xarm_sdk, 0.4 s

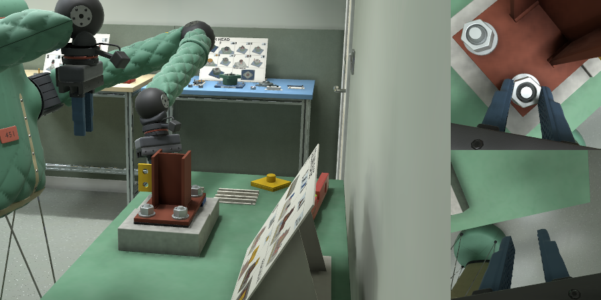R 658 -520 335, 0 0 -100, 14 -99 0, 28. L 643 -88 100, 27 -27 -92, -70 -71 1, 30. Camera 1267 -1611 602, -28 93 -24, 96 29 2
right.set_servo_cartesian([657.9, -520.0, 334.8, -179.9, 0.0, 8.2])
right.set_gripper_position(216)
left.set_servo_cartesian([643.4, -87.9, 99.8, 179.7, -22.3, -44.5])
left.set_gripper_position(229)

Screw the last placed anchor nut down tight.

right.set_servo_cartesian([658.0, -520.2, 334.7, -180.0, 0.0, 8.2])
left.set_servo_cartesian([644.7, -87.8, 99.3, 179.8, -22.2, -62.9])
left.set_gripper_position(200)
